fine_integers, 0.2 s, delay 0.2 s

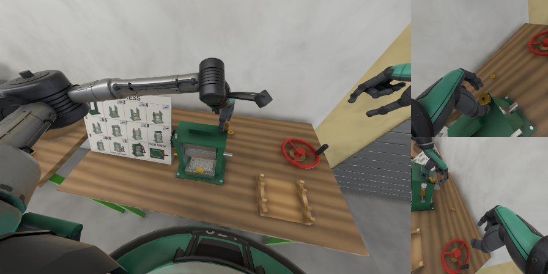R 457 -346 346, 11 20 -97, 71 67 22, 21, tips 15 22 125, 15 73 126, 6 44 74, -10 40 66, -22 39 59. L 438 11 244, 0 0 -100, -98 19 0, 46, tips 16 -13 125, 24 -74 126, 7 -73 126, -10 -41 64, -22 -40 57. Base. Head 10 48. Camera 93 13 573, 63 12 -77, 17 -98 -1
45664,-34576,34598,12229,28495,3540,2146,1467,2163,12465,1525,7267,12573,633,4352,7389,-964,4006,6579,-2158,3947,5928,43839,1071,24444,20051,-24185,-30,4563,1629,-1290,12504,2389,-7363,12611,689,-7343,12578,-972,-4122,6368,-2181,-3987,5662,0,0,0,1743,8393

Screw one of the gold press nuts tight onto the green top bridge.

45758,-34504,34580,12235,28500,3528,2164,1458,2164,12463,1532,7293,12573,631,4355,7402,-973,4013,6615,-2087,3956,5878,46323,36,24407,20042,-24218,-32,3346,1535,-2605,12375,2388,-7364,12511,686,-7351,12575,-970,-3992,6581,-2163,-3954,5959,1,29,6,1737,8385
